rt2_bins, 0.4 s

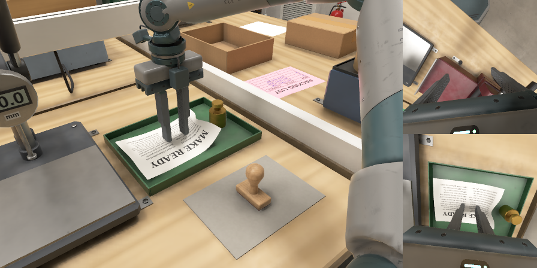R 376 -652 35, 0 1 -100, -70 -72 -1, 33. L 678 -80 245, 0 0 -100, 0 100 0, 128. Camera 213 -121 409, 16 -81 -57, -98 -17 -3

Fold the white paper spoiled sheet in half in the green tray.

0 105 105 165 128 128 128 162 128 128 128 128 128 128 0
